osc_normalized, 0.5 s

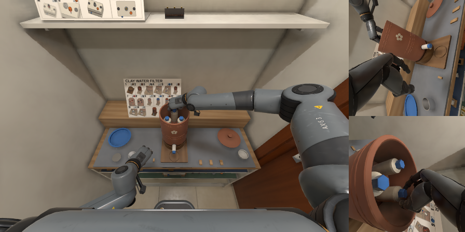R 646 1 334, 50 8 -86, -10 99 3, 17, tips 17 23 123, 26 69 125, 6 44 74, -13 40 66. L 365 165 253, 34 30 -89, -81 58 -11, 20, tips 17 -21 124, 26 -72 125, 6 -44 74, -13 -40 66. Base. Head 0 50. Camera 127 0 877, 64 0 -77, 0 -100 0

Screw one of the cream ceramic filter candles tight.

[-0.002, 0.008, -0.002, 0.000, -0.004, 0.518, 0.65, 0.000, 0.000, 0.000, 0.000, 0.000, 0.000, 0.000, 0.000, 0.000, 0.000, 0.000, 0.000, 0.000, 0.000, 0.000, 0.000, 0.000, 0.000, 0.58, 0.000, 0.000, 0.000, 0.000, 0.000, 0.000, 0.000, 0.000, 0.000, 0.000, 0.000, 0.000, 0.000, 0.000, 0.000, 0.000, 0.000]
